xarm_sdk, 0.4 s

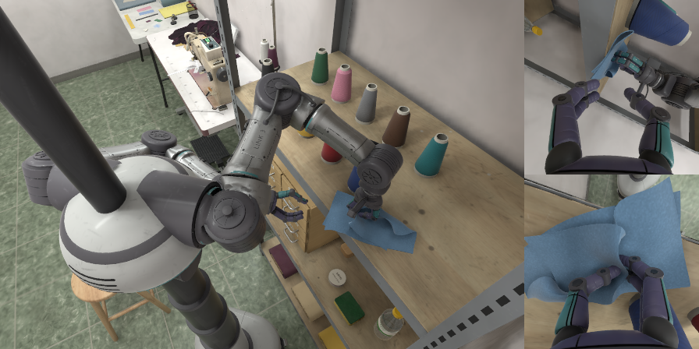R 199 -389 12, 1 1 -100, 39 92 2, 0, tips 0 4 89, 8 10 96, -8 9 96. L 173 -257 34, 15 -96 -22, 36 -15 92, 25, tips 0 19 96, 8 -18 96, -8 -18 97. Camera -204 -333 613, 59 25 -77, 30 -95 -8
right.set_servo_cartesian([199.5, -388.8, 11.8, 179.1, 0.1, 157.0])
right.set_gripper_position(0)
right.move_thumb(0.0, 3.6, 88.8)
right.move_index(7.6, 10.2, 95.6)
right.move_middle(-7.6, 9.0, 95.6)
left.set_servo_cartesian([172.7, -256.6, 34.3, 103.6, 18.9, 13.6])
left.set_gripper_position(260)
left.move_thumb(0.0, 19.0, 95.8)
left.move_index(7.6, -17.9, 96.4)
left.move_middle(-7.6, -17.7, 96.6)

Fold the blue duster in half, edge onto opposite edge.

right.set_servo_cartesian([198.5, -393.2, 10.1, 179.1, 0.1, 159.8])
right.set_gripper_position(802)
right.move_thumb(0.0, -47.0, 93.1)
right.move_index(7.6, 45.3, 94.2)
right.move_middle(-7.6, 45.7, 94.4)
left.set_servo_cartesian([172.7, -257.1, 34.2, 103.6, 18.9, 13.6])
left.move_thumb(0.0, 19.6, 95.8)
left.move_index(7.6, -17.9, 96.3)
left.move_middle(-7.6, -17.6, 96.6)
